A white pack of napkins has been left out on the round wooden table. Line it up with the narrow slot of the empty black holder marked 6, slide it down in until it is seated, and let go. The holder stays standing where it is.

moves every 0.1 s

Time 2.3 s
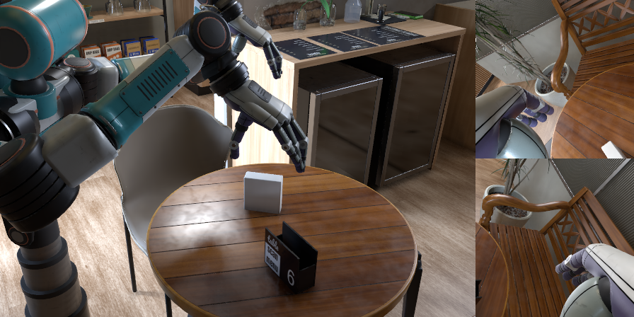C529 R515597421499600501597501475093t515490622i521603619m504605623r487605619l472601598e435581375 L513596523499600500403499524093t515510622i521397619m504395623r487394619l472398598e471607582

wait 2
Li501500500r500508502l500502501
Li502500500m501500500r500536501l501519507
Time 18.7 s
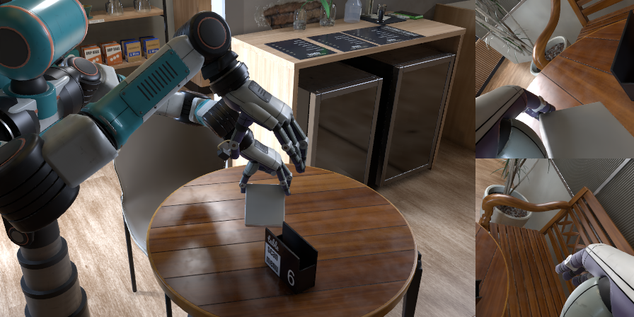C529 R515597421499600501597501475093t515490622i521603619m504605623r487605619l472601598e435581375 L520663498501599511400500509093t514506622i524397619m506400624r492471565l483469557e470638570

L501496500514512498500
L500497500514512497500
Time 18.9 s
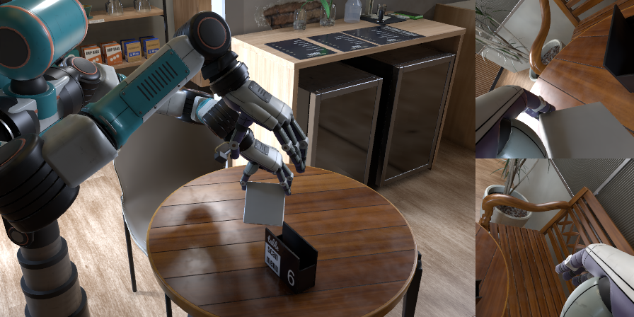C529 R515597421499600501597501475093t515490622i521603619m504605623r487605619l472601598e435581375 L521662498503598522402499518093t514506622i524397619m506400624r492471565l483469557e472636569

L500499499514512497500t503466500r500500498l501500500
L500499499514512496500
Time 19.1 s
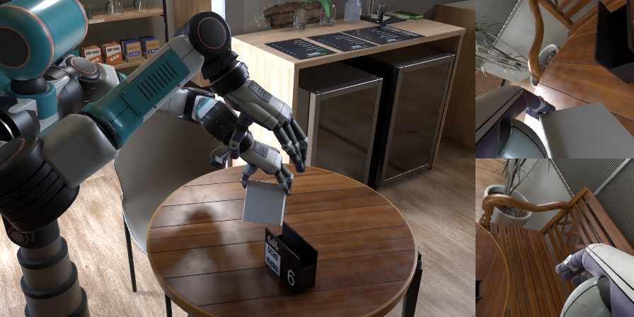C529 R515597421499600501597501475093t515490622i521603619m504605623r487605619l472601598e435581375 L521661498508595531404499527093t514506622i524397619m506400624r492471565l483469557e473635568

L501500499514511495500e505492498
L500501499513511495500
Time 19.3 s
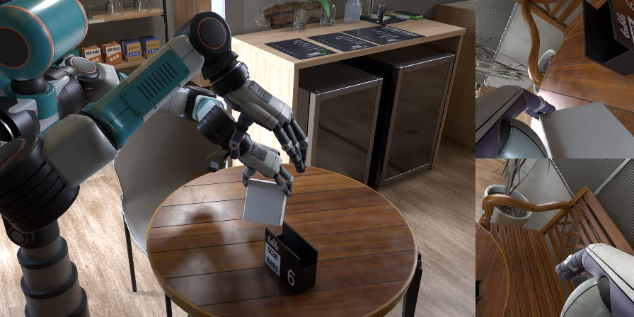C529 R515597421499600501597501475093t515490622i521603619m504605623r487605619l472601598e435581375 L521661498513591538406499534093t515507622i524397619m506400624r492472565l483469556e474633567

L500502499513512494500
L500503500513512494500
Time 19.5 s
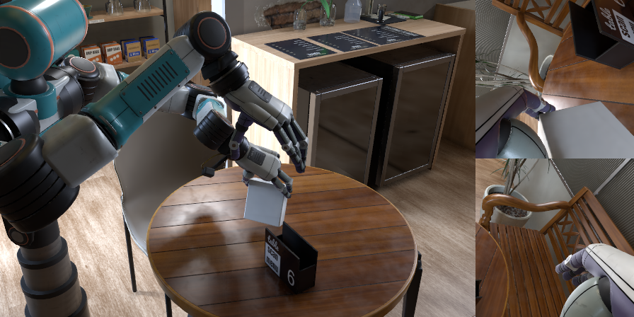C529 R515597421499600501597501475093t515490622i521603619m504605623r487605619l472601598e435581375 L522662498523585548410499544093t515507622i524397619m506400624r492472565l483469556e474632567

L499503500512512493500
L499504500512512492500
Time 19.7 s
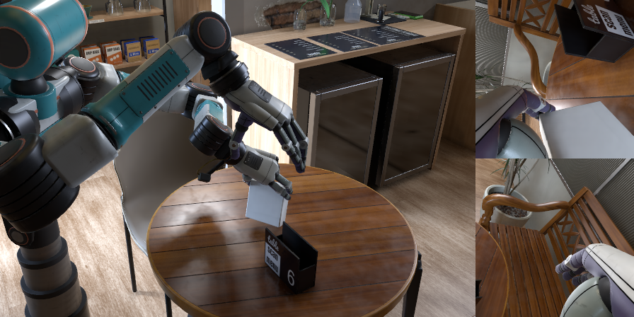C529 R515597421499600501597501475093t515490622i521603619m504605623r487605619l472601598e435581375 L522662498529580552413499550093t515507622i524397619m506400624r492472565l483469556e474632567

L499505500512512492500
L499506500511512492500
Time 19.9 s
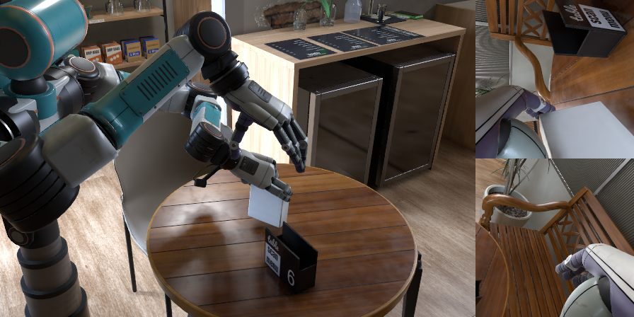C529 R515597421499600501597501475093t515490622i521603619m504605623r487605619l472601598e435581375 L522663499539573556418500558093t515507622i524397619m506400624r492472565l483469556e474632568

L499508500509510493500
L500510500506507495500
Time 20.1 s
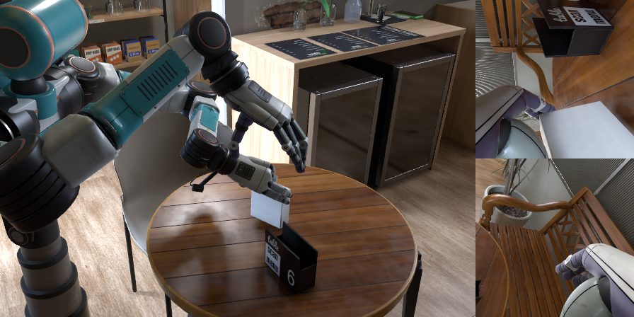C529 R515597421499600501597501475093t515490622i521603619m504605623r487605619l472601598e435581375 L523664499550564558425499566093t515507622i524397619m506400624r492472565l483469556e473632569

L500510500503504497500
L500509501
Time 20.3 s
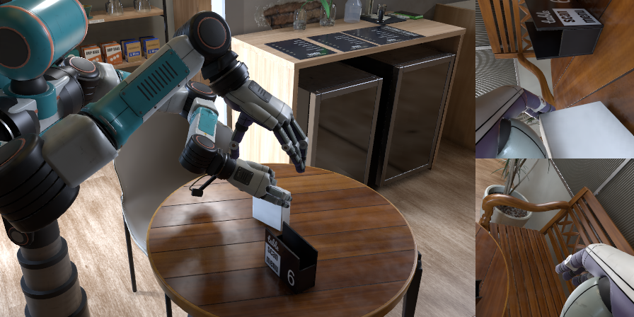C529 R515597421499600501597501475093t515490622i521603619m504605623r487605619l472601598e435581375 L523667499553562558427499568093t515507622i524397619m506400624r492472565l483469556e473633570

L500506501
hold
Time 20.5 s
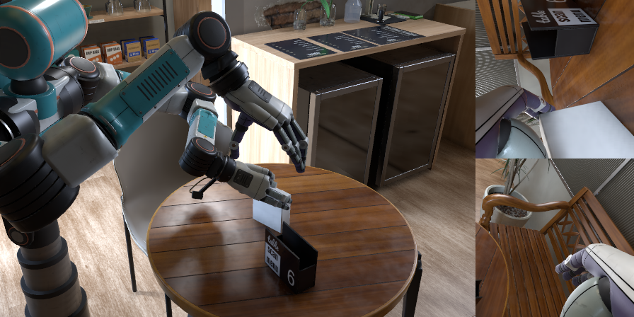C529 R515597421499600501597501475093t515490622i521603619m504605623r487605619l472601598e435581375 L523668499554561558427499568093t514506622i524397619m506400624r492472565l483469556e472633570

hold
Lt498495501i501494498m500492499
Lt497507498i502494498m501486497
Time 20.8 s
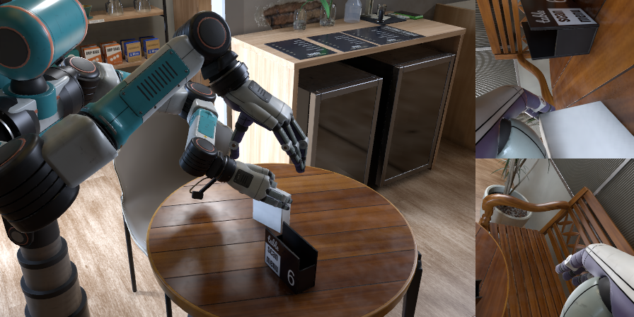C529 R515597421499600501597501475093t515490622i521603619m504605623r487605619l472601598e435581375 L523668499554562558427499568093t514506622i524396619m506398624r492472565l483469556e472633570

Lt498509497m501486496
Lt500508496i503495497m501486495
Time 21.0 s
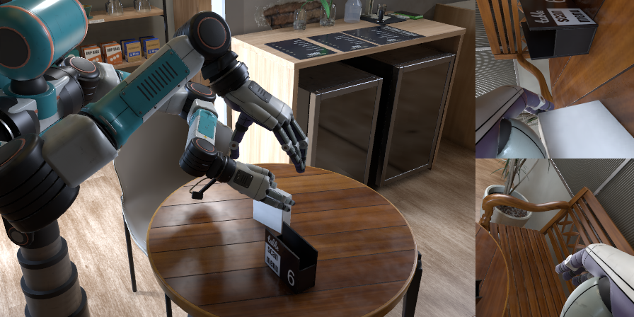C529 R515597421499600501597501475093t515490622i521603619m504605623r487605619l472601598e435581375 L523668499554562558427499568093t512511621i526392617m507387621r492472565l483469556e472633570

Lt500507497i500494497m499491497
Lt499505498i498493497m498495499
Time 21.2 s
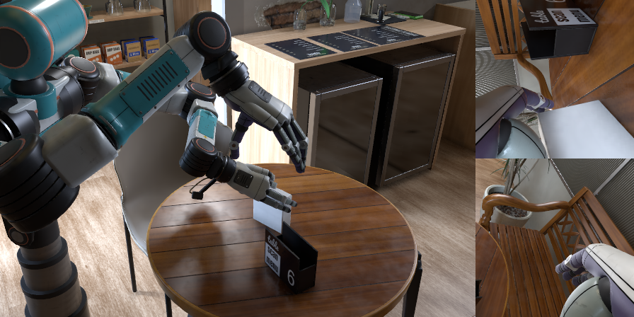C529 R515597421499600501597501475093t515490622i521603619m504605623r487605619l472601598e435581375 L523668499554562558427499568093t512515619i527388616m507380619r492472565l483469556e472633570

Li497493496m498500500
hold
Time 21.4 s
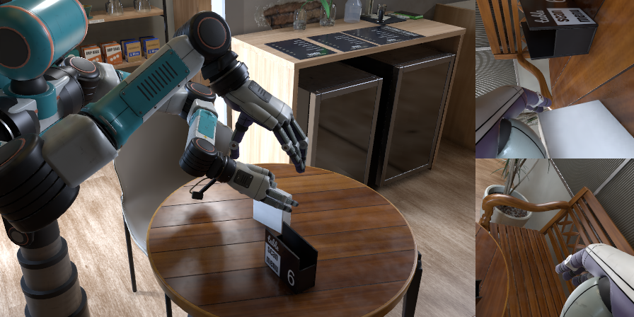C529 R515597421499600501597501475093t515490622i521603619m504605623r487605619l472601598e435581375 L523668499554562558427499568093t511518618i525385614m505379619r492472565l483469556e472633570

Li499497498m499501500
hold
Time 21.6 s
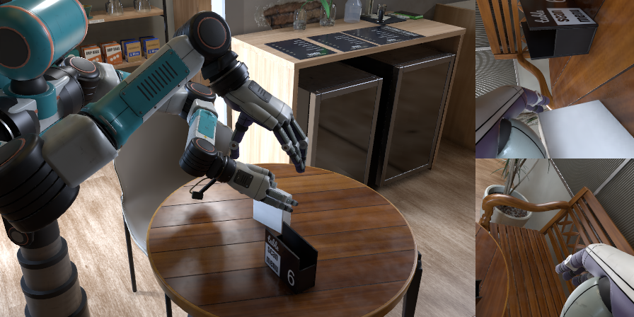C529 R515597421499600501597501475093t515490622i521603619m504605623r487605619l472601598e435581375 L523668499554562558427499568093t511519618i524381612m505380619r492472565l483469556e472633570

Li499500500
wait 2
L500498501497500503500
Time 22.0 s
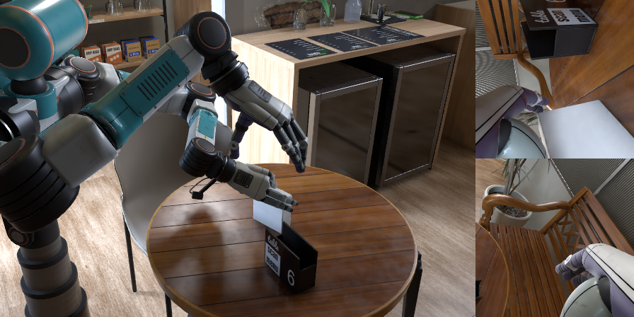C529 R515597421499600501597501475093t515490622i521603619m504605623r487605619l472601598e435581375 L523668499553562557427499568093t511519618i523381612m504380619r492472565l483469556e472633570

L501497501493500507500
L502496503490500509500e497491511
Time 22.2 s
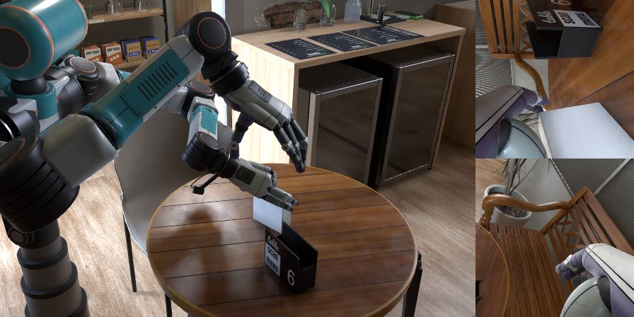C529 R515597421499600501597501475093t515490622i521603619m504605623r487605619l472601598e435581375 L523668499550567555427499568093t511519618i523381612m504380619r492472565l483469556e472633571

L502495503489500510500e496489514
L502494503488500511500
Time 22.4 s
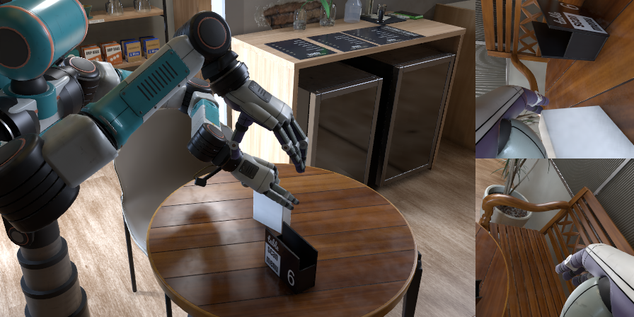C529 R515597421499600501597501475093t515490622i521603619m504605623r487605619l472601598e435581375 L524667499543577547427499568093t511519618i523381612m504380619r492472565l483469556e471630574

L502495503488500511500
L503496503488500511500
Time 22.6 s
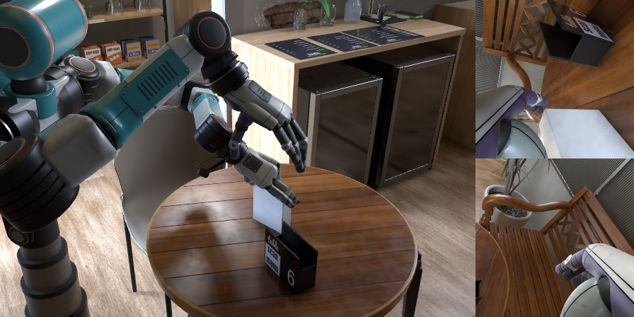C529 R515597421499600501597501475093t515490622i521603619m504605623r487605619l472601598e435581375 L524667500536584540427499569093t511519618i523381612m504380619r492472565l483469556e470629577

L503496504488500511500
L502495504488500511500
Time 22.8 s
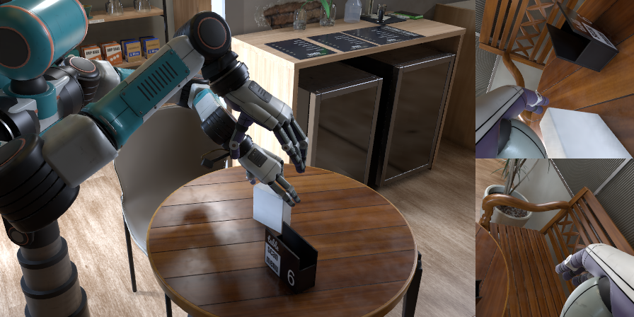C529 R515597421499600501597501475093t515490622i521603619m504605623r487605619l472601598e435581375 L524666500529590532427499569093t511519618i523381612m504380619r492472565l483469556e468627580

L502496503488500511500
L502497502488500511500
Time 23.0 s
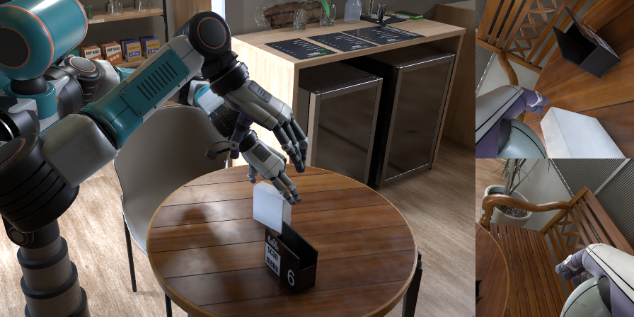C529 R515597421499600501597501475093t515490622i521603619m504605623r487605619l472601598e435581375 L524666500523594526427499569093t511519618i523381612m504380619r492472565l483469556e467626582

L502498502488500511500
L501499502490500509500
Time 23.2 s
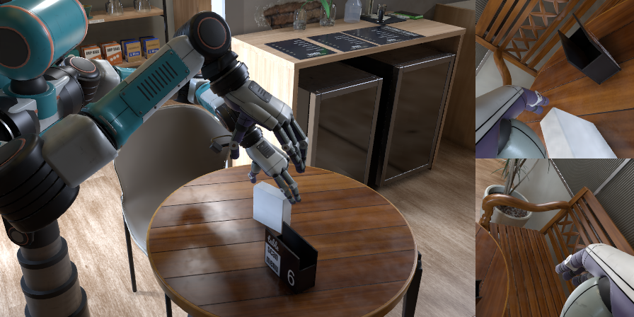C529 R515597421499600501597501475093t515490622i521603619m504605623r487605619l472601598e435581375 L525666500513598515427499569093t511519618i523381612m504380619r492472565l483469556e466626584

L500500501493500506500
L500500501
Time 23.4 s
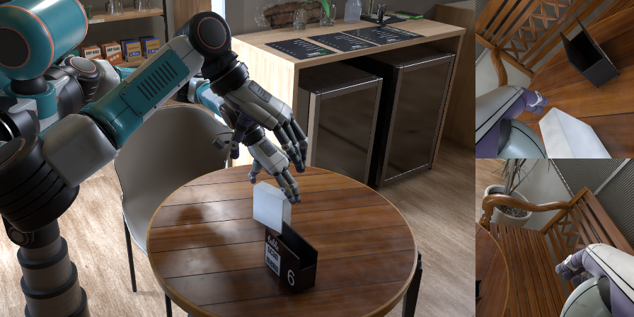C529 R515597421499600501597501475093t515490622i521603619m504605623r487605619l472601598e435581375 L524666500509599511427499569093t511519618i523381612m504380619r492472565l483469556e465626585

L500499500499500501500
hold
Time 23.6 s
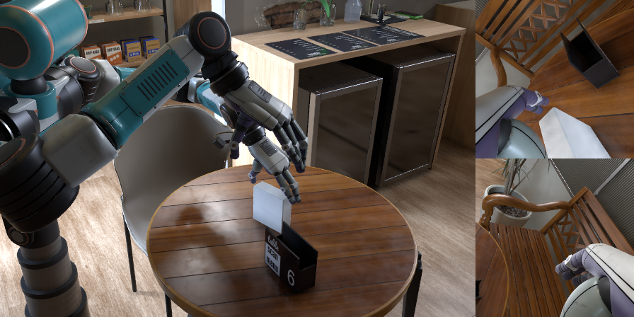C529 R515597421499600501597501475093t515490622i521603619m504605623r487605619l472601598e435581375 L524666500509599511427499569093t511519618i523381612m504380619r492472565l483469556e465626585

L500499500
Lt503491504i501514507m502517504r499497513l499499515
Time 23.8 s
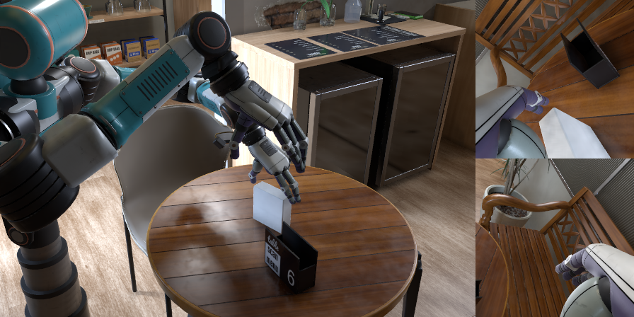C529 R515597421499600501597501475093t515490622i521603619m504605623r487605619l472601598e435581375 L524666500509599511427499569093t511518618i523382612m504381619r492472565l483469557e465625585

L500501500t504488504i501516508m502516504
L499502500t504482505i500516507m502516504r500498509l499499511
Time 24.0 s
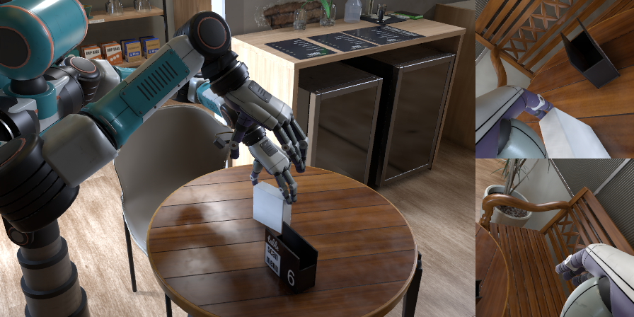C529 R515597421499600501597501475093t515490622i521603619m504605623r487605619l472601598e435581375 L525666500509599511427499569093t514509621i524394618m506395622r491469577l482469568e465626585

Lt502495501i500506502m501504501r500499503l500499504
Li500502500m500504500
Lt501486502i500507502m500505501r500500498l501500500
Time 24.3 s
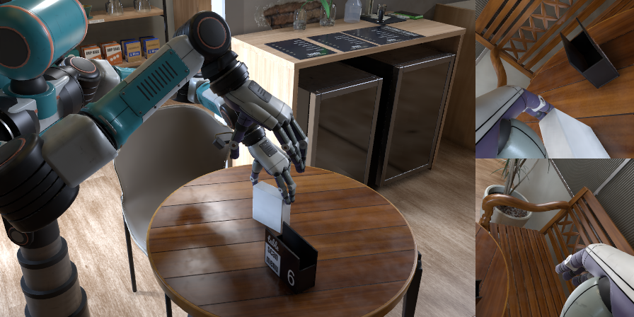C529 R515597421499600501597501475093t515490622i521603619m504605623r487605619l472601598e435581375 L524666500509599511427499569093t514508622i524395619m506397623r491468578l482468570e465626585

Lt501473502i499513504m500512501r500501496l501500497
Lt502465500i499517504m500516501l502501496
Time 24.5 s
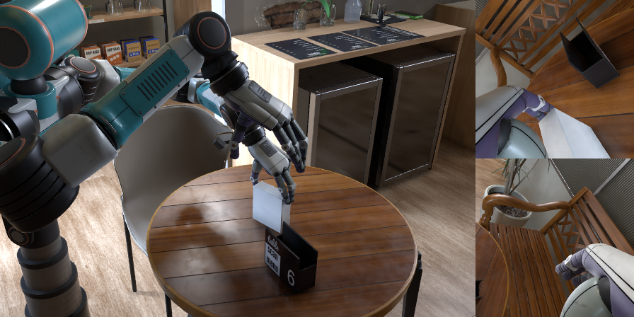C529 R515597421499600501597501475093t515490622i521603619m504605623r487605619l472601598e435581375 L524666500509599511427499569093t514507622i524396619m506398623r491469576l482468568e465626585

Lt502467500i499516504m500515501r500501496l502501496
L500499500r500501496l502501496
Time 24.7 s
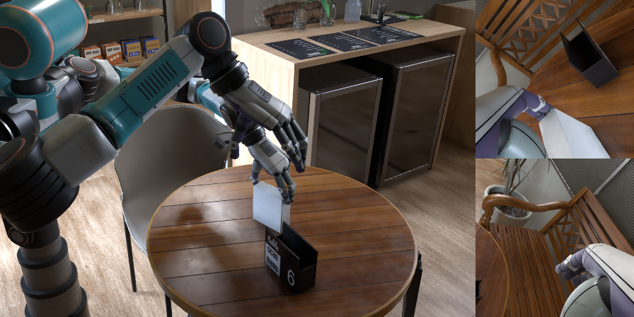C529 R515597421499600501597501475093t515490622i521603619m504605623r487605619l472601598e435581375 L524666500509599511427499569093t514506622i524397619m506399623r492470574l483469565e464626585

L500489500t502470501i500514504m500513501r500501496l501501496
L501477498500501500500t501471501r500501496l501501496
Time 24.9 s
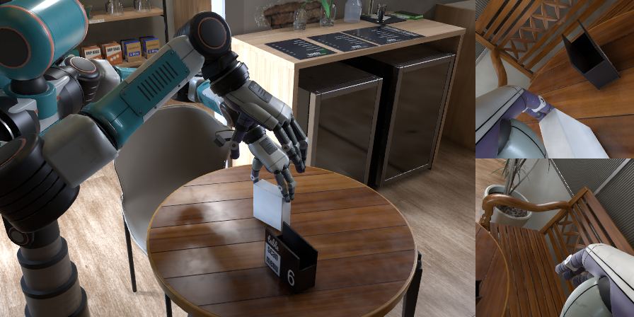C529 R515597421499600501597501475093t515490622i521603619m504605623r487605619l472601598e435581375 L525663500509599511428499569093t514506622i524397619m506399623r492470572l484470563e465625585

L501466494500503500500t501469500i499515504m500514501r500501496l501500497
L501461489500505500500t502466500m499515501r500501496l500500498
